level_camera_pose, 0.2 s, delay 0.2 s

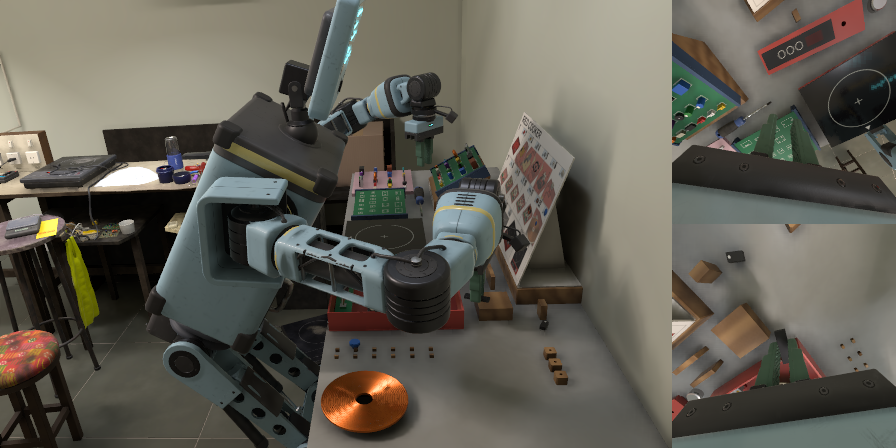R 242 591 974, 1 100 -1, -46 -1 -89, 13. L 218 476 1523, 0 100 0, -76 0 -65, 21. Base. Camera 673, -3 39 92, 100 7 0
R561648493501600499454499411013 L555619631500600500424500435021 B500500500

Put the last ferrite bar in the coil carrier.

R540648505500600499496499400000
